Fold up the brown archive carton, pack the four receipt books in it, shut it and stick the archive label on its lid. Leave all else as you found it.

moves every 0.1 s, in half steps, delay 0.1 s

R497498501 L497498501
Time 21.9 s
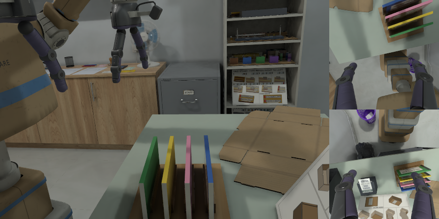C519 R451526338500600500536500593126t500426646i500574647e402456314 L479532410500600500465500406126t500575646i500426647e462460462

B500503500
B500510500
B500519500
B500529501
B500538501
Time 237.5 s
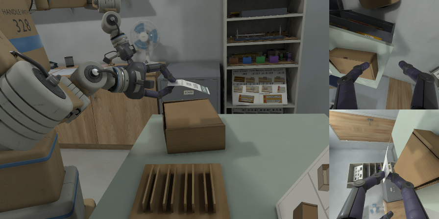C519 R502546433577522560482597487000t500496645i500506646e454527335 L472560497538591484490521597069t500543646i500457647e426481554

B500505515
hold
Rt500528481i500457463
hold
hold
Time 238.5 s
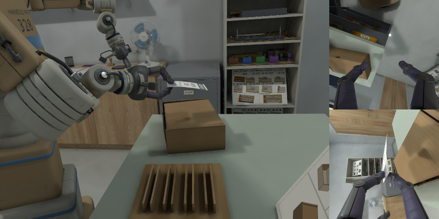C519 R501552442573522564483597486000t500496645i500506646e457529343 L468560503538591486485521597069t500543646i500457647e419481559

R516550501500500504500
R514548500499500509500
R509538501499500523500
R499524502499500539500
R494516501498500548500
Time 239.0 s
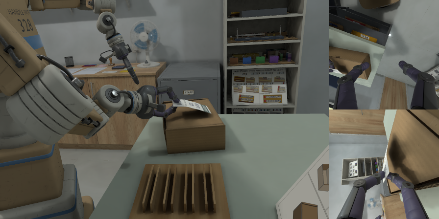C519 R504566443571528565475596486000t500496645i500506646e457530344 L469560503538591486485521597069t500543646i500457647e419481559

R496514500497500550500
R498508496497500534500e530458490
hold
hold
hold
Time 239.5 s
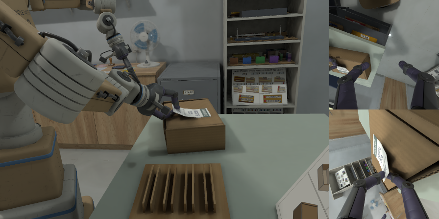C519 R504570443559549564446583486000t500496645i500506646e463521341 L469560503538591486485521597069t500543646i500457647e419481559

Ri500456462
hold
R494498501
hold
hold
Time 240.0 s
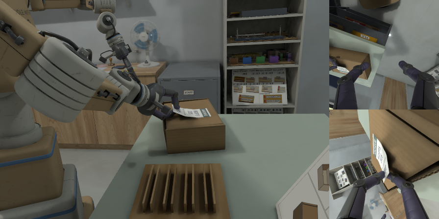C519 R504570443559550564446583485000t500496645i500506646e463521341 L469560503538591486485521597069t500543646i500457647e419481559

R496496502
hold
hold
hold
R506490502501500510500t500515492i500474484
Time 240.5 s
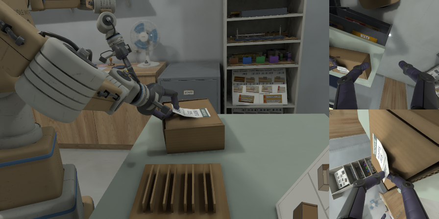C519 R503570443559550564446583485000t500496645i500506646e463521341 L469560503538591486485521597069t500543646i500457647e419481559

R515484502501502524500t500499500i500499500
R522480502502504542500t500498500i500502500
R524486503501504558500t500496500i500504500
R522496500499506568500t500489500i500510500
R518504497499508575500t500477501i500524500
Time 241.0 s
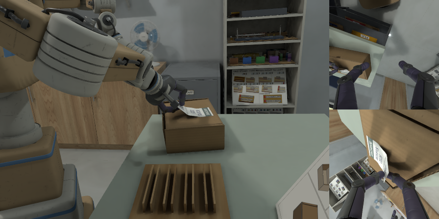C519 R508568445541564564422562488000t500492645i500509646e469513343 L469560503538591486485521597069t500543646i500457647e419481559

R514508497499508575500i500526499
R511510498499508575500i500523498
R504508498500506567500i500516498
R502508497501506558500
R499508497500504548500i500505500
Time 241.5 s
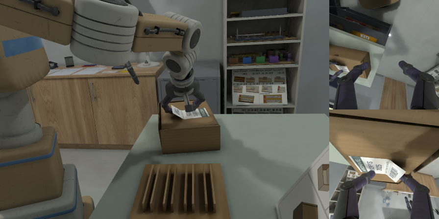C519 R510571444499577564400503495050t500470646i500537645e476506355 L469560503538591486485521597069t500543646i500457647e419481559

R499508497500504540500i500500501
R497510498498502525500t500511498i500486500
Rt500524492i500464492
Rt500534485i500450479
R496508495t500522490i500459484
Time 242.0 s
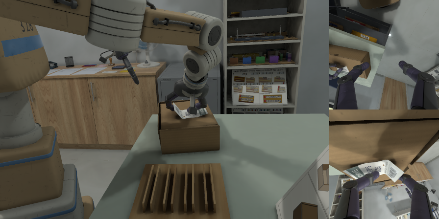C519 R510572444482574564402479497020t500487641i500524643e479503367 L468560504538591486485521597069t500543646i500457647e419481559

Rt500477508i500515507
Rt500471509i500526510
Rt500468508i500530510
Rt500479504i500525505
Rt500479505i500525504
